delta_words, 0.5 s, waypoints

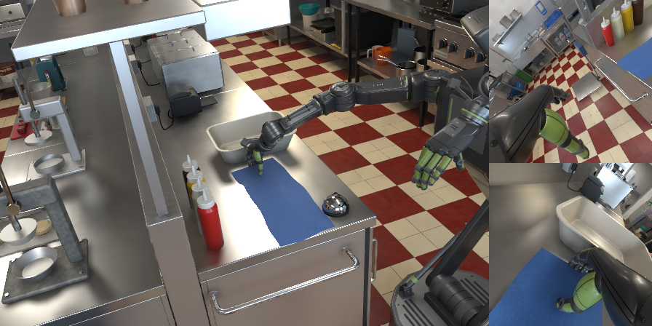R -68 919 1462, -12 99 -3, -41 -2 91, 66, tips 15 6 125, 21 87 126, 4 87 125, -13 88 121, -28 89 109. L 380 605 859, 0 100 0, 95 0 31, 96, tips 15 12 123, 21 -106 124, 4 -106 125, -13 -107 122, -28 -104 102. Camera 1836, -6 52 85, 99 12 0

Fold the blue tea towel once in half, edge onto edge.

R down 2 tipaway 0 close 9t500505500i500496500m500495500r500495500l500496500 L right 0
